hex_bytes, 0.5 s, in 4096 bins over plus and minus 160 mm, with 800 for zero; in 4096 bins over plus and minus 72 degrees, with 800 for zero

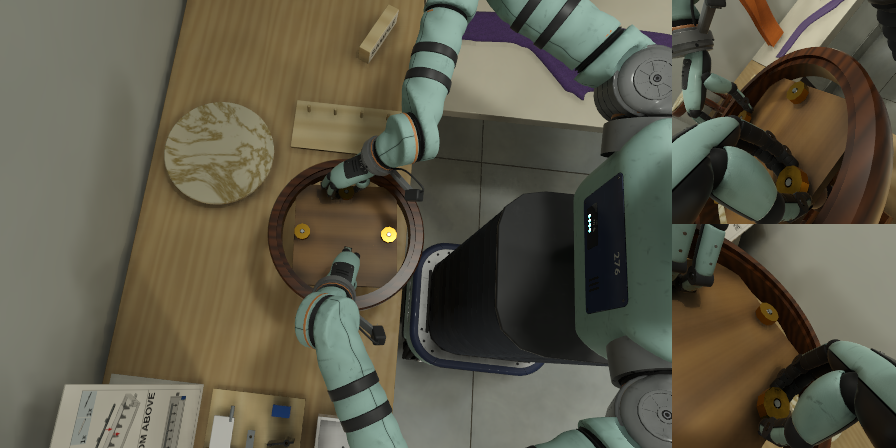R 33 856 284, 1 100 -1, -99 1 -13, 22, tips 10 22 104, 20 56 105, 5 55 105. L 32 855 127, -1 100 -1, -21 -1 -98, 22, tips 13 -21 104, 19 -55 105, 5 -56 105. Base. Camera 1841, 2 97 25, 100 -2 0

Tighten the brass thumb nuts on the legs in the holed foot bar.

7FE8037FD7F87FC8DEEAD8198057F28008008008008008007FE7FD7F88077F58DBE997EF7EA7F88077EC8028067F280B800800800
